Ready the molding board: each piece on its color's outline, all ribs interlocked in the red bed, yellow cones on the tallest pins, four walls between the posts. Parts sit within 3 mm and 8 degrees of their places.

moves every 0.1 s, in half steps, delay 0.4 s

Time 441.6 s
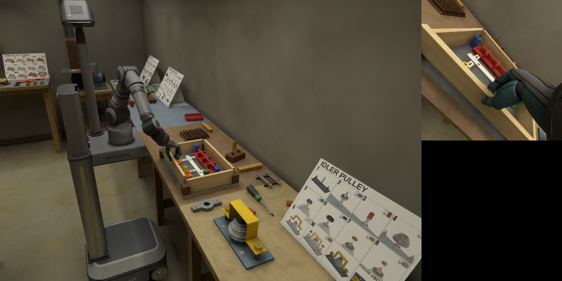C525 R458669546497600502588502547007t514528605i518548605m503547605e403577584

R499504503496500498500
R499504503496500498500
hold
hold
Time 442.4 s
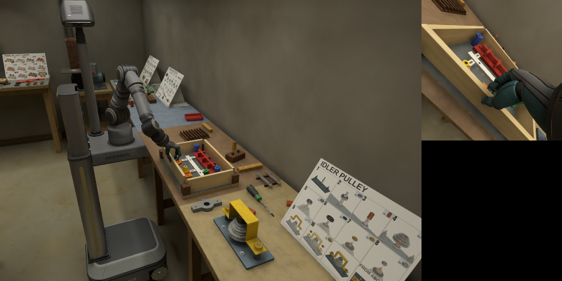C525 R457670546499600499588502547007t514528605i519548605m503547605e402577585

R502502503501500502500
R502502503
R501502502502500503500
R503502501
R502504499504500502500
R502504499
hold
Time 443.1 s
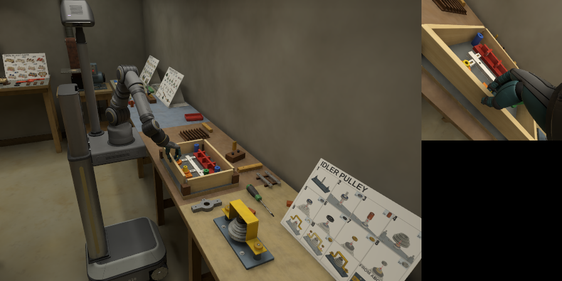C525 R457671546498600499588502547007t514528605i519548605m503547605e402577585

hold
hold
R503500501
R503502501
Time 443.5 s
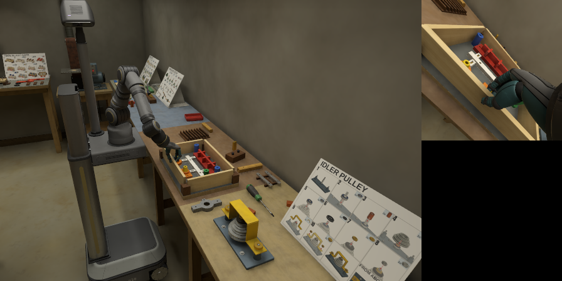C525 R458671546497600500588502547007t514528605i518548605m503547605e403577584

R503504501497500499500
R500504500
R499504503496500498500
R499504503
R499506503
R501506502
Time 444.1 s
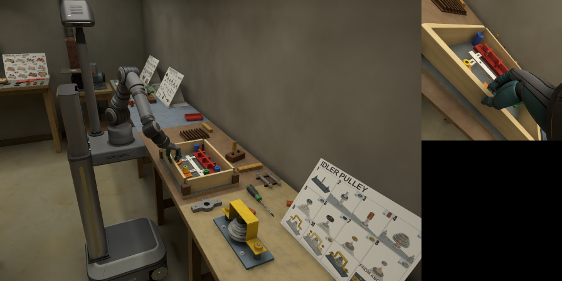C525 R458672546497600501588502547007t514528605i518548605m503547605e404578583

R501506502501500502500
R501504502
R501502502503500501500
hold
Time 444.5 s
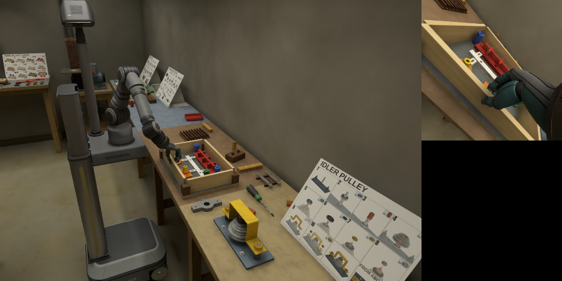C525 R458673546498600499588502547007t514528605i518548605m503547605e403578584

hold
hold
R500500500t501512496i499494498m500494497
Rt500504499i500498499m500498499
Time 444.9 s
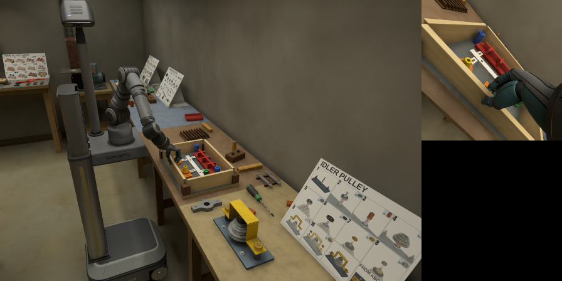C525 R458674546497600500588502547007t514528605i518548605m503547605e404578583

Rt500499500i500501500m500501500
Rt500499500m500502500
Rt500498500i500502500m500502500
Rt500498500i500502500m500502500
Rt500495500i500506500m500505500
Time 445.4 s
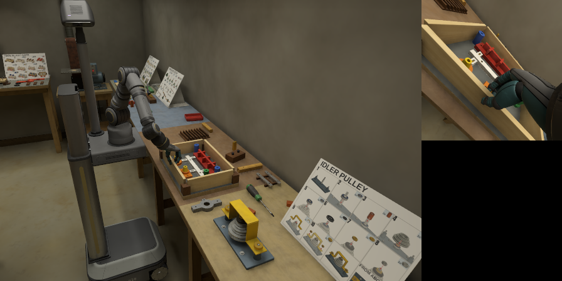C525 R457674546498600501588502547007t514528605i518548605m503547605e404578583

Rt499494499i500508500m500508500
Rt499496499i499506500
R503500501
hold
hold
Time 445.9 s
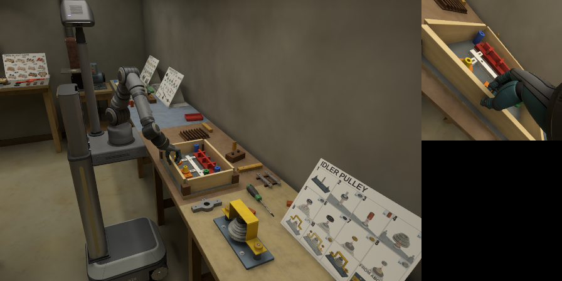C525 R457674546498600501588502547013t514525605i519551606m503550605e404578583

R501498502
R501486502
R499470503t500498500i500502500m500502500
R498448504
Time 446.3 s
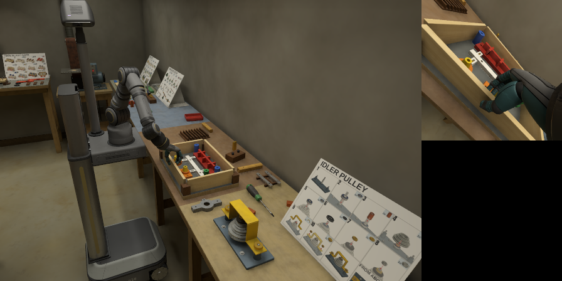C525 R458674546498600501588502547024t513521604i518557606m503558605e404578583

R495428506i500502500m500502500
R488412511499502498500t500493500i500507500m500507500
R479402515499504498500t500498500i500502500m500502500
R473396521499504498500t500493500i500507500m500507500
R470396523499506498500t500499500i500501500m500501500
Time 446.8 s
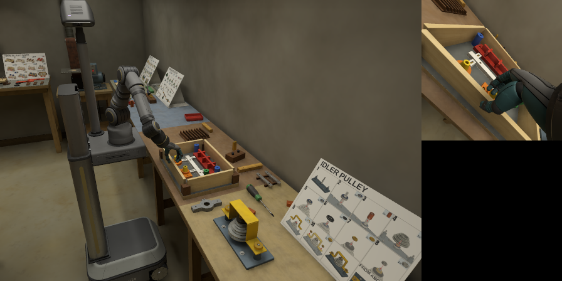C525 R457671546498600501588502547026t513520604i518559606m503559605e403577584

R471400522t500493500i500507500m500507500
R473408521501506497500t500499500i500501500m500501500
R478426517t500493500i500506500m500506500
R485444513t500490500i500510500m500510500
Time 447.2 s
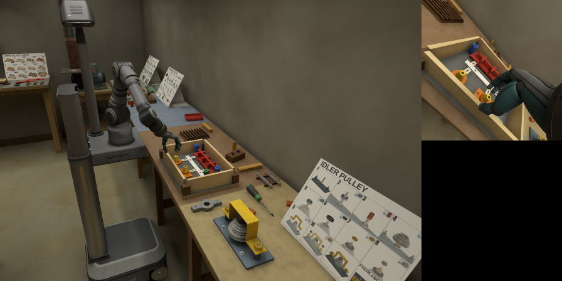C525 R455657548499600500589501546035t513516604i518563606m503563605e394572591

R491466508t500484500i500515500m500515500
Rt500482499i500517499m500518500
R499494503500500500500t500486498i500513498m501514499
hold
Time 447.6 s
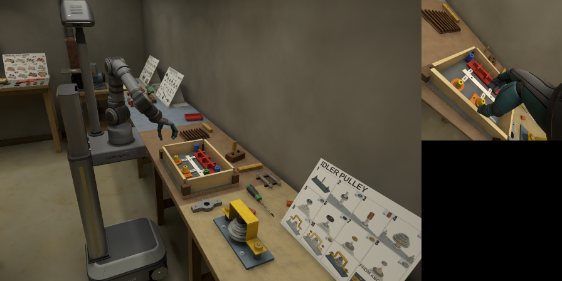C525 R450642551500600500590500543044t513511605i518567606m503568605e384569597

hold
Rm500501500
hold
hold
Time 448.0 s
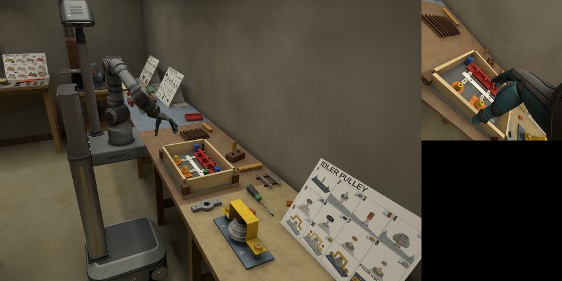C525 R449638552500600500590500543080t512492604i518586605m503586606e382569599

hold
hold
hold
hold
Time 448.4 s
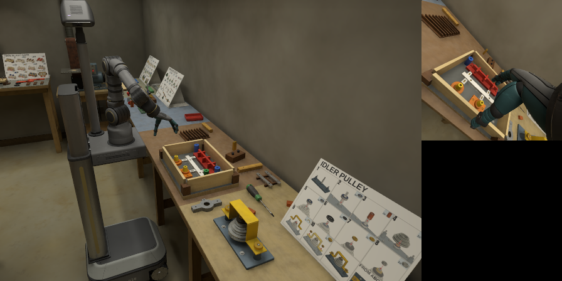C525 R449638552501600500590500543080t512489603i518589604m504590605e381569599

hold
hold
hold
hold
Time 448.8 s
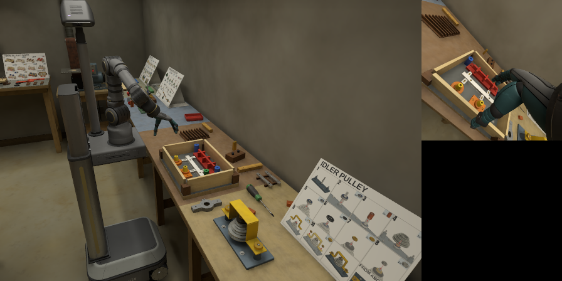C525 R449638552501600500590500543080t512489603i518589604m504590605e381569599

hold
hold
hold
hold
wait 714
done
